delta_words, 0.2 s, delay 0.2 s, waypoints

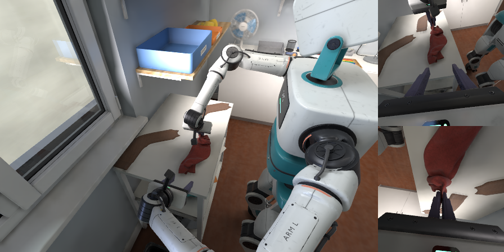R 49 683 719, 17 82 54, -96 1 29, 6. L -47 671 418, 28 65 71, 93 -1 -36, 70. Base. Camera 1545, -2 66 75, 100 2 0

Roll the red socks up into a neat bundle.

R left 8 down 25 near 24 tipaway 12 tipright 3 close 1 L right 0 tipaway 0 B500500500
